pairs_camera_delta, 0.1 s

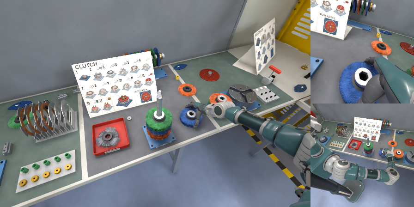R 201 76 826, -35 66 66, -16 -74 65, 96, tips 15 -20 119, 22 116 119, 4 113 121, -12 110 119, -29 105 102. Base. Head -3 49. Camera 690, 0 -66 -75

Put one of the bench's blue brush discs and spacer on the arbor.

position x=+0 y=-2 z=-5 rotation rx=-0.4 ry=+0.0 rz=+0.0 thumb thumb_x=-1 thumb_y=+9 thumb_z=+3 index index_x=-1 index_y=-15 index_z=+5 middle middle_x=+0 middle_y=-4 middle_z=+1 ring ring_x=+0 ring_y=-2 ring_z=+1 little little_x=+0 little_y=+0 little_z=+0 | base forward=+0 left=+0 turn_left=+0.0
